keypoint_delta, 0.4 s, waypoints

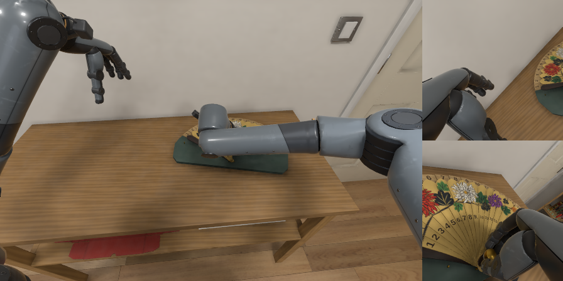R 72 500 450, -4 100 1, 82 3 57, 15, tips 17 30 123, 25 62 125, 6 61 125, -13 40 66. L -249 232 425, 0 100 0, -14 0 -99, 96, tips 17 13 122, 29 -106 123, 6 -107 125, -18 -107 121. Base. Head 8 45. Camera 578, 0 71 70, 100 0 0

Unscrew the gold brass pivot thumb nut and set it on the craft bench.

R500500500512500509487500491t501510497i500495498m500494497r500500497 L500500500 B500500500
